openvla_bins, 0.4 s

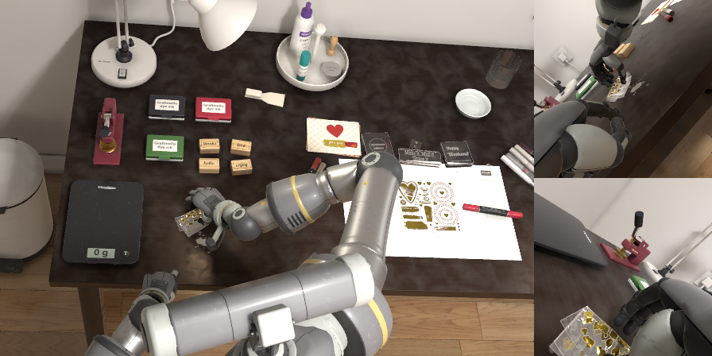R -169 82 1844, -33 31 89, -58 -81 7, 29, tips 12 19 104, 18 60 105, 3 59 105, -11 60 102, -23 61 92. L -219 255 1699, -9 41 91, -16 89 -42, 0, tips 27 -66 79, 24 -92 102, 4 -34 54, -8 -32 50, -18 -32 46. Camera 2360, 12 -56 -82

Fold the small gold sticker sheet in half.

131 128 125 165 104 151 79 128 135 127 128 125 127 128 126 127 128 124 128 128 124 128 128 128 128 128 128 128 0 128 128 128 128 128 128 128 128 128 128 128 128 128 128 128
